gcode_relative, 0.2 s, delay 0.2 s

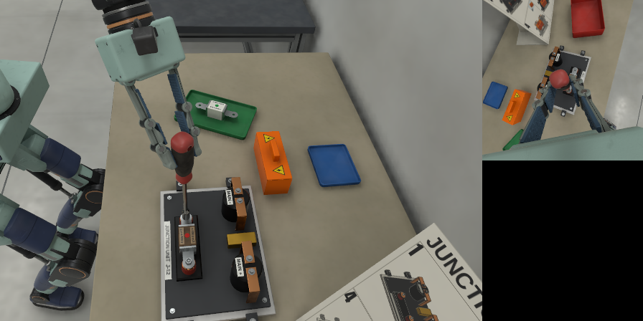R 499 -250 243, 35 -42 -84, -77 -64 0, 33. Camera 555 -620 674, 7 63 -77, 100 0 9

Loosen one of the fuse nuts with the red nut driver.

G91 G1 X-0.8 Y0.3 Z-0.6 A0.2 B0.3 C2.1 S0.5
